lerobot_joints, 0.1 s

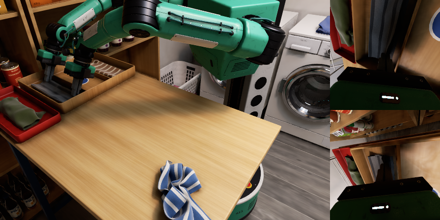R joints 100 39 -114 78 -84 47 -83, 785 -250 32, 42 22 -88, -75 -47 -47, 2. L joints 108 -7 -123 74 90 -69 22, 681 -80 31, 41 21 -89, -76 -46 -46, 3. Torso joints 555. Base. Camera 645 850 551, -29 -76 -58, -93 36 -1
{"right_j1.pos": 100.2, "right_j2.pos": 38.7, "right_j3.pos": -114.1, "right_j4.pos": 77.6, "right_j5.pos": -83.6, "right_j6.pos": 46.8, "right_j7.pos": -83.0, "right_grip.pos": 2, "left_j1.pos": 107.9, "left_j2.pos": -7.3, "left_j3.pos": -123.5, "left_j4.pos": 73.5, "left_j5.pos": 90.2, "left_j6.pos": -68.8, "left_j7.pos": 21.6, "left_grip.pos": 2, "t1.pos": 555.0, "forward.pos": 0.0, "left.pos": 0.0, "turn_left.pos": 0.0}

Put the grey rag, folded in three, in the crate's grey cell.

{"right_j1.pos": 100.2, "right_j2.pos": 38.8, "right_j3.pos": -114.1, "right_j4.pos": 77.7, "right_j5.pos": -83.6, "right_j6.pos": 46.9, "right_j7.pos": -83.0, "right_grip.pos": 15, "left_j1.pos": 107.8, "left_j2.pos": -7.3, "left_j3.pos": -123.5, "left_j4.pos": 73.4, "left_j5.pos": 90.3, "left_j6.pos": -68.9, "left_j7.pos": 21.5, "left_grip.pos": 9, "t1.pos": 555.0, "forward.pos": 0.0, "left.pos": 0.0, "turn_left.pos": 0.0}
